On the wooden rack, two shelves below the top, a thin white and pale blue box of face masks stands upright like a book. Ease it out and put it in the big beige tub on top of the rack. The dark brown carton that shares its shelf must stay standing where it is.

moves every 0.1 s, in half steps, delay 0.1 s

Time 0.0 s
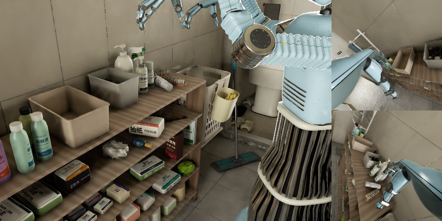C527 R541562598500600500401500485108t516523626i525655627m507655627r489656622l472656603e623571628 L495541486500600500599500515108t516477626i525345627m506345627r489344622l472344603e556548444

hold
R495504497500500502500 L500500498
R488512495500500506500t500501500i500499500m500499500r500499500l500499501 L499502496e502496491
R479526491499498513500t500502500 L498504490500502502500e503496481
R465540486501498520500t500504501i500497501m500498500r500497500l500498501 L494504485e506500474
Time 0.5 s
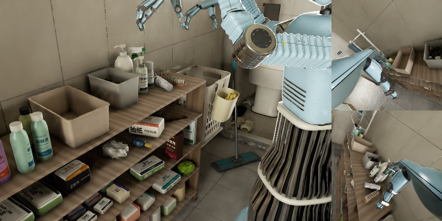C527 R539564597497600500401497485108t516524626i525655627m507655627r489655622l472655603e623572628 L495542486500600500599500515108t516477626i525345627m506345627r489344622l472344603e557548443

R453558479499498529500t500502500i500498500m500499500 L491508480500502502500e506500474
R446574475499498535500t500504501i500496501m500498500r500496500l500499501 L489510474500502502500e508500467
R447582472498496542500t500501500i500499500 L489512472501502504500e510500460
R453586471495496547500t500506501i500496502m500496501r500496500l500499501 L488514470501502504500e515498453
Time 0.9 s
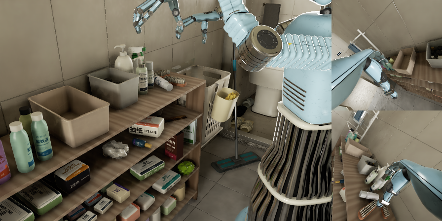C527 R527578593474597499405475483108t516527627i525651628m507653627r489651622l472654604e627588624 L493544481498600500599502513108t516477626i525345627m506345627r489344622l472344603e558548436

R463586470494498549500t500502499i500497499m500495500l501497501 L488514470503502503500e514502457
R475586467494500547500t500503500i500501499m500501500r500497500 L490512470503502503500
R487582466493504545500t500505502i500499500m500499500r500498500l500497500 L492512469501504504500
R496578468491508544500t500502501i500496500m500495500r500497500l500497500 L492512469
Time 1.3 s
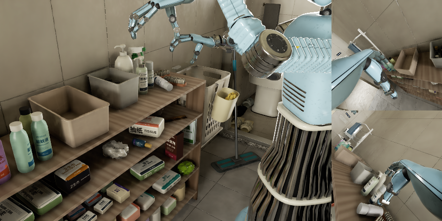C527 R518596586442581495420442484102t516531627i525650628m506650628r489648622l473651606e636617604 L490547475495600501599505511108t516477626i525345627m506345627r489344622l472344603e561549428

R506572467486512543500t500503499i500496500m500495500r500497500l500496500 L494512469500502502500
R515568469483516539500t500503498i500497499m500495500r500496500l500497500 L496512468
R522562472480520536500t500502499i500496500m500495500r500496500l500497500 L498512469500500502500
R529558476477522533500i500496500r500496500l500497500 L500512467500500502500
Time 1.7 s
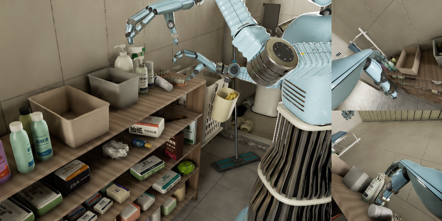C527 R519611579419558495442418499094t516533629i525645628m506644627r489643622l473646606e650626586 L489550468494600502599506510108t516477626i525345627m506345627r489344622l472344603e563552422

R535556483475520531500t500503499i500495500m500496500r500497500l500497500 L502512467
R538554488473520532500t500502500i500496500m500496500r500497500l500497500 L504510468
R541550491473520532500t500505501i500496500m500496500r500497500 L504510468
R544548495473518532500t500502500i500499500m500499500r500497500l500497500 L506510467
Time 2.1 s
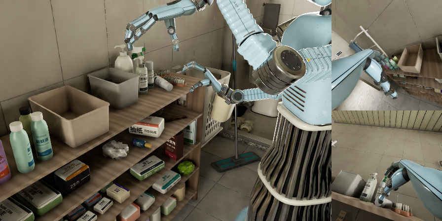C527 R527623575406535502467409525085t516537627i525639628m506638627r489639622l473641607e654628578 L489552460493600502599507510108t516477626i525345627m506345627r489344622l472344603e566556417

R544548501473518532500t500506501i500496501m500499500e480516462 L509510469
R543546506473520530500t500501500i500499500m500499500r500498500e471514474 L510508468
R542546510470520528500t500504501i500496500m500497500e464516482 L510510468
R540544512470520528500t500499500i500501500m500500499e459516484 L510510468500498498500
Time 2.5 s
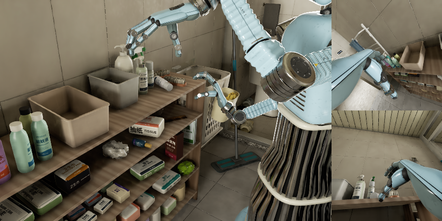C527 R537633576402513512494412547078t517541628i525636628m506637627r489636622l473639607e650632569 L491554453493600502599507510108t516477626i525345627m506345627r489344622l472344603e569558411

R537542515470522526500t500504500i500498500m500499500e454516483 L510508468
R534542518470522526500t500498499i500501499e451516479 L513506470500498498500
R528542520470524526500t500502500i500497500m500498501e451516471 L515508469499498496500
R524542521467524525500t499500500i500501500m500499500e454514458 L515508469
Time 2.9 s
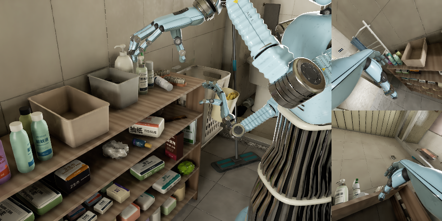C527 R545641579403498525518424562075t517543628i525634628m506635627r489636622l473639607e641635565 L493556447494600501599506511108t516477626i525345627m506345627r489344622l472344603e573560406

R520540522467526523500 L515508471500498498500
R517540525467526523500i500501500m500501500 L515506471
R513542526467526523500 L515506471499498496500
R508542525468528521500 L515508471
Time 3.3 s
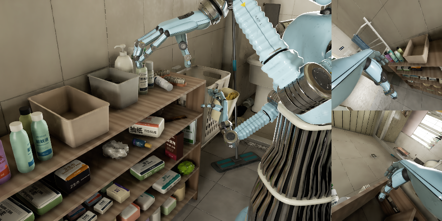C527 R552651585413489547546449573075t516543628i525635628m506635627r489636622l473639607e631638555 L497558439496600501599504512108t516477626i525345627m506345627r489344622l472344603e577561402

R505542526468530521500 L515506471500498498500
R500540525466530519500e443498480 L517506471499498496500
R496540526468528519500e444496492 L517506471
R494540526469528516500e446496489 L516506473500498498500
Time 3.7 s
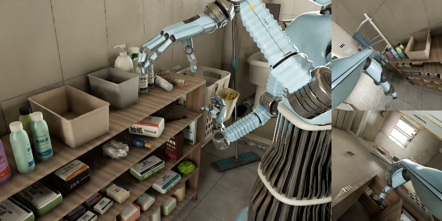C527 R553661591427490568568476569075t516543628i525635628m506635628r489636622l473639607e619638548 L501560433498600500599502514108t516477626i525345627m506345627r489344622l472344603e581562398

R495534520471526514500e453494494 L514504476500498498500
R493528514476522512500e458492498 L513504480
R495520514484516508500 L511502487500498498500
R496512509489510505500 L506502492
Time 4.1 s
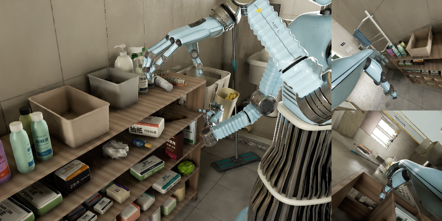C527 R553668596442497581581496558075t516543628i525635628m506635628r489636622l473639607e608636546 L504561428499600500599501515108t516477626i525345627m506345627r489344622l472344603e586563395

R499506504492504502500 L503500495
hold
hold
R500500500500500500500
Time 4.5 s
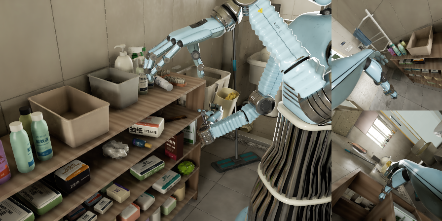C527 R553670596444500583583500556075t516543628i525635628m506635628r489636622l473639607e606636546 L504561427499600500599501515108t516477626i525345627m506345627r489344622l472344603e586563394

L500500502
R500502500 L500504502
R500512502e500512500 L500512500500500498500e496512501
R500524502e502526501 L498524500e492528500
R500534500e502538501 L498536500e492540500
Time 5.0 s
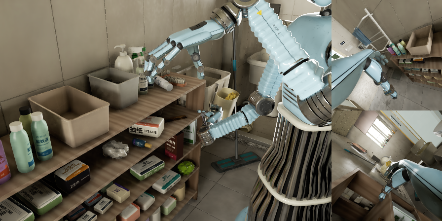C527 R553672597444500583583500556075t516543628i525635628m506635628r489636622l473639607e606637546 L504563427500600500599500515108t516477626i525345627m506345627r489344622l472344603e586564394

R500542500e500542500 L500544500e493548498
R500550500e495542497 L500552500e495554495
R500550500500500498500e496542499 L498550500e495550495
R502544500e500544500 L500542500e493546496
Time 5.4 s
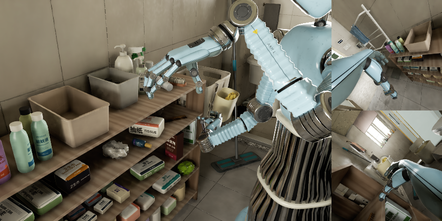C527 R553681597444500583583500556075t516543628i525635628m506635628r489636622l473639607e605646546 L504573427500600500599500515108t516477626i525345627m506345627r489344622l472344603e584575394

R502538501e504544501 L502538500e491544496
R502540501e502542500 L500540500e491542496
R500538500e502542500 L500538500e491540496
R500538500e502542500 L500538500e491542496
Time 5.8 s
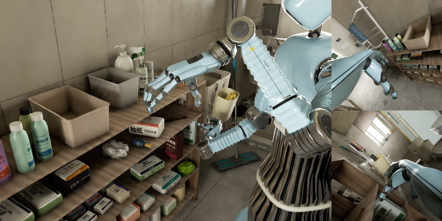C527 R553692597445501583583499555075t516543628i525635628m506635628r489636622l473639607e606655546 L504584427500600500599500515108t516477626i525345627m506345627r489344622l472344603e583585393

R500538500e502542501 L500538500e491540496
R500538500e502542501 L500538500501500498500e491540496
R500538500e502542500 L500538502e489542497
R500538500e502542500 L500538502500500500500e491542496
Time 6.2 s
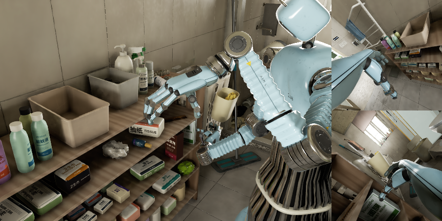C527 R553700597445501583583499555075t516543628i525635628m506635628r489636622l473639607e606665546 L504593427501600500599499515108t516477626i525345627m506345627r489344622l472344603e581595392

R500538500e502542501 L500536500e490540494
R500538500e502542501 L502536500e490540494
R500538500e502542500 L502538500e490542494
R500536500e502542500 L502536500e490540494
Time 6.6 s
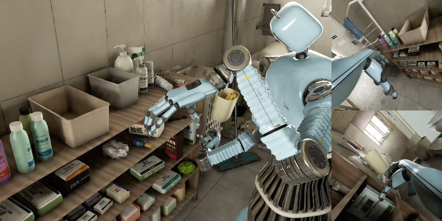C527 R553709597445501583583499555075t516543628i525635628m506635628r489636622l473639607e606674546 L504601427501600500599499515108t516477626i525345627m506345627r489344622l472344603e579604391

R500534500e504542501 L502534501e488538495
R500530500e507542502 L502526501e486534495
R500520500500500502500e507534502 L502514500500500502500e487524497
R498506500e502518501
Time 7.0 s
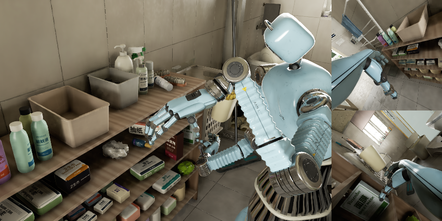C527 R553716597444501583583499556075t516543628i525635628m506635628r489636622l473639607e607684546 L504608427500600500599500515108t516477626i525345627m506345627r489344622l472344603e576613389

L502498501
hold
hold
hold
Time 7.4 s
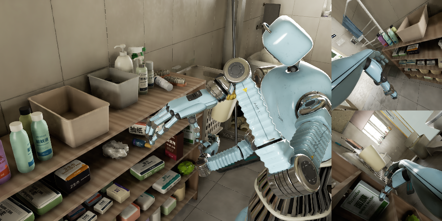C527 R553716597445500583583500555075t516543628i525635628m506635628r489636622l473639607e608686546 L504608427500600500599500515108t516477626i525345627m506345627r489344622l472344603e575614389

R492502508t500497500i500503500m500502500r500503500l500502500
R482504519500498500500t500493499i500507500m500506500r500507500l500507500
R469506531t501492499i500508500m500508500r500508500l500508500
R458508538500498500500
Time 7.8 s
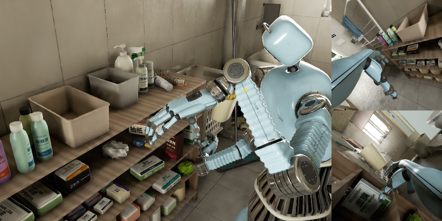C527 R550717600444500583583500556084t516539627i525640628m506639628r489641622l473644607e606686547 L504608427500600500599500515108t516477626i525345627m506345627r489344622l472344603e575614389

R453508541500498500500t500494501i500507499m500508499r500507500l500506500
R456506538498498500500t500494501l500503500
R463502532498498500500t500496500i500505500m500505500r500505500l500501501 L502500500
R470502526t500495498
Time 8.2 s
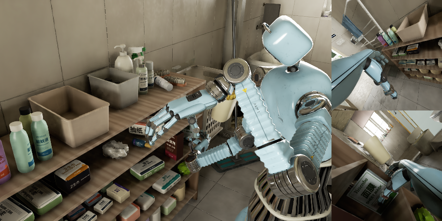C527 R540718608443499582582500557100t516531628i525648627m506648627r489649622l473651607e596685551 L504608427500600500599500515108t516477626i525345627m506345627r489344622l472344603e575614389

R475502523
R477500516t500500498i500498500m500498500r500498500l500502498
R481498513500498500500l500501499
R483500515500496500500t500502501i500495500m500495501r500495500l500497499
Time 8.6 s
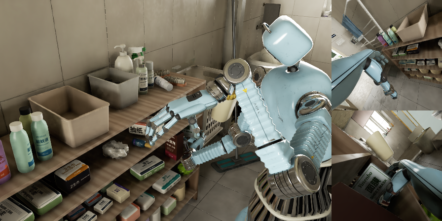C527 R534718612443500582582500557103t516529626i525648628m506649627r489649622l473651607e589684553 L504608427500600500599500515108t516477626i525345627m506345627r489344622l472344603e576614389

R494502508498494500500t500502502i500495500m500495500r500495500
R505500503498490500500t500510501i500490500m500490500r500490500l500492498
R509500502500490500500t500513500i500488500m500489500r500488500l500490499
R509500502500490500500i500488500m500488500r500488500l500489499
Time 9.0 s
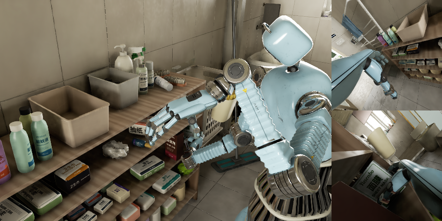C527 R533719614438500579579501562087t516536628i525639627m506639627r489640622l473643607e590684554 L504608427500600500599500515108t516477626i525345627m506345627r489344622l472344603e576614389

R511500501500490500500i500488500m500488500r500488500l499489500
R511500501500490500500t500504499i500488500m500488500r500488500l499489500
R510500499500490500500t500510500i500488500m500488500r500488500l500488500e530502513
R508500500500490500500t500512500i500488500m500488500r500488500l500488500
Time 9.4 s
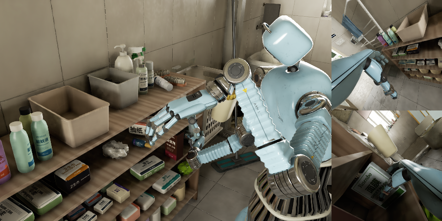C527 R535719614433500574574501567063t516544628i525623627m506624627r489624622l472628606e597685555 L504608427500600500599500515108t516477626i525345627m506345627r489344622l472344603e576614389

R507500502502492500500t500512500i500488500m500488500r500488500l500488500
R505500503t500512499i500488500m500488500r500488500l500488500
R502498501500498500500t500512499i500490500m500489500r500489500l500489500
Rt500511499i500495500m500495500r500495500l500495500
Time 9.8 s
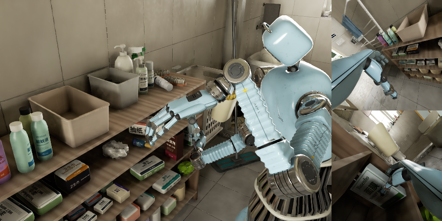C527 R536719614429500571571500571033t516559627i525608628m506609628r489609622l472612606e602685557 L504608427500600500599500515108t516477626i525345627m506345627r489344622l472344603e576614389

Rt500501500i500499499m500500499r500499500l501500500
R500500500t500507500i499494498m500499498r500498499l501499500
Rt500513499i499490497m500496498l500499500
Rt500515498i499489497m500495498r500497499
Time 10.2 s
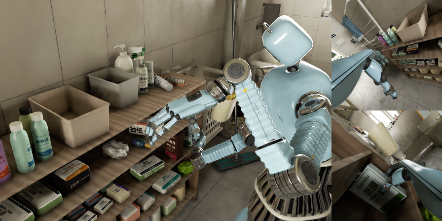C527 R536719614429500570570500571030t517561627i525608627m506608627r489607623l473610606e602685558 L504608427500600500599500515108t516477626i525345627m506345627r489344622l472344603e576614389

Rt500518496i498483496m500489498
Rl500498500
Rr500497499
hold
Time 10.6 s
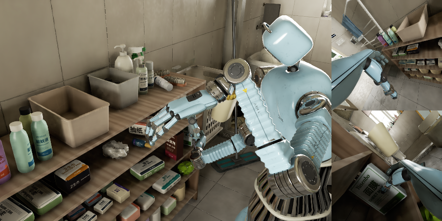C527 R536719614429500570570500571025t517565627i525607628m507606628r489607622l472610607e602685558 L504608427500600500599500515108t516477626i525345627m506345627r489344622l472344603e576614389

hold
R501498498
R507496494
R515494488
R527494478
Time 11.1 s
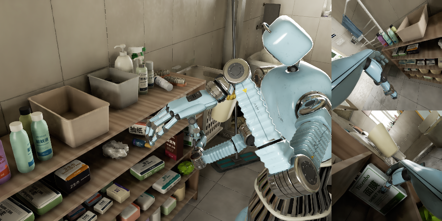C527 R537718613429500570570500571025t517565627i525607628m507606628r489607622l472609607e603685557 L504608427500600500599500515108t516477626i525345627m506345627r489344622l472344603e576614389

R543494466
R555494457
R563496449
R569498447
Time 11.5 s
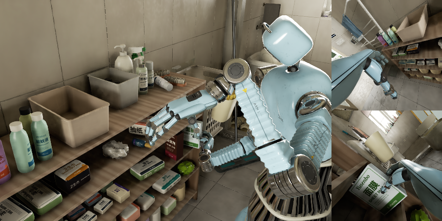C527 R545717607429501570570500571025t517565627i525607628m507606628r489607622l472609607e613686554 L504608427500600500599500515108t516477626i525345627m506345627r489344622l472344603e576614389

R571498447e558494477
R569496447e553492488
R561488449506498500500e547490498
R552476454512494499500e542488502
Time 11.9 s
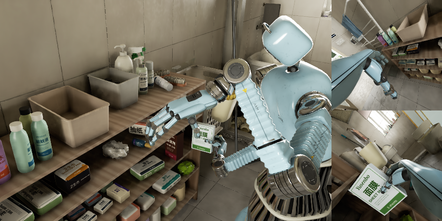C527 R561717594429501570570500571025t517565627i524607628m507606628r489607622l472609607e627684549 L504608427500600500599500515108t516477626i525345627m506345627r489344622l472344603e576614389

R537458458520488499500e540488504
R521438460528482497500e539488500
R502420458534480495500
R488408454538478496500
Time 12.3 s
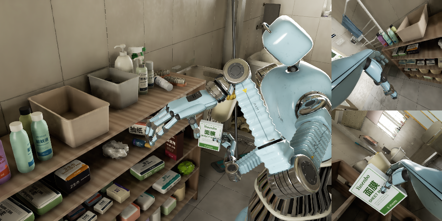C527 R569707584423494563563489577025t517565627i524607628m507606628r489607622l472609607e637681549 L504608427500600500599500515108t516477626i525345627m506345627r489344622l472344603e576614389

R478404448539478498500t499517497l501498499
R469402442537480501500
R463404437536482503500
R458406434536484503500
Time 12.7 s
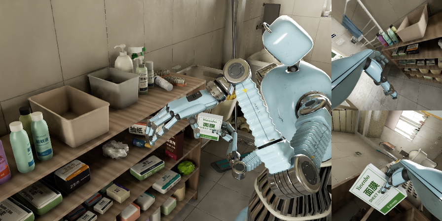C527 R563683569413480544549463579025t516565628i524606628m507606628r489607622l473609606e641680552 L504608427500600500599500515108t516477626i525345627m506345627r489344622l472344603e576614389

R455410431533484502500
R455412429532484502500e471510514
R454414427532484504500i499488497m499493499r500498500e458514521
R450416426530484505500e456514513
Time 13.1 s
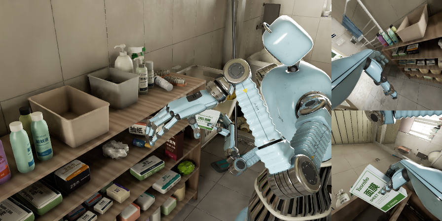C527 R554663553409470528541446573024t514563629i524603627m507604627r489606622l473608606e637681553 L504608427500600500599500515108t516477626i525345627m506345627r489344622l472344603e576614389

R446418425530486503500e453512504
R445420423530486503500e438512516
R440422427532486502500t503520495r500498500e416514534
R435422430532486502500e414510528
